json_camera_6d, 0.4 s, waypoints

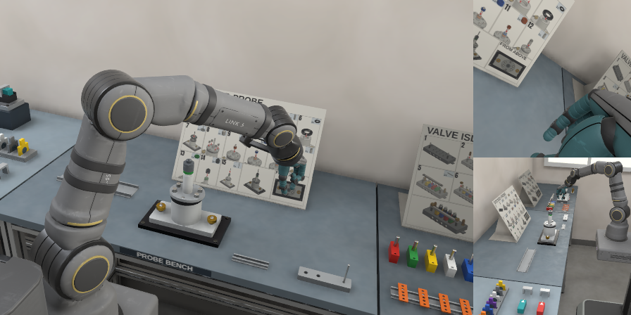R 119 69 1003, -10 87 48, 68 -29 68, 9, tips 13 24 104, 13 54 105, 5 37 61. Base. Camera 1592, 9 -87 -48
{"arm": {"position": [0.119, 0.069, 1.003], "rotation": [-0.730, -0.389, 0.562, 0.676, -0.295, 0.675], "gripper": 0.009, "thumb": [0.013, 0.024, 0.104], "index": [0.013, 0.054, 0.105], "middle": [0.005, 0.037, 0.061]}, "base": [0.000, 0.000, 0.000]}

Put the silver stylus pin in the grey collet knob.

{"arm": {"position": [0.261, 0.144, 0.966], "rotation": [-0.753, -0.376, 0.540, 0.651, -0.312, 0.692], "gripper": 0.011, "thumb": [0.013, 0.023, 0.104], "index": [0.013, 0.056, 0.105], "middle": [0.005, 0.037, 0.062]}, "base": [0.000, 0.000, 0.000]}
